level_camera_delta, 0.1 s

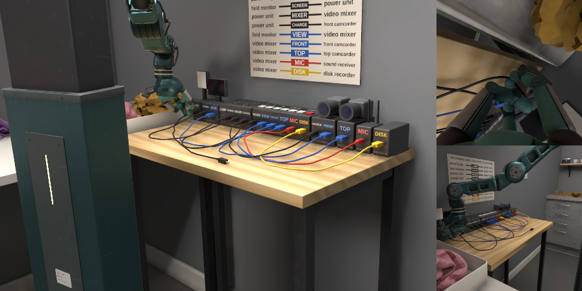R -126 320 1648, 42 83 37, 61 -56 56, 16, tips 0 28 103, 9 5 153, -9 5 153. Base. Camera 355, -1 26 97, 100 5 0

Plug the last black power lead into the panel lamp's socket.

R510495510502500499501t500500501i500500500m499501501 B500500500
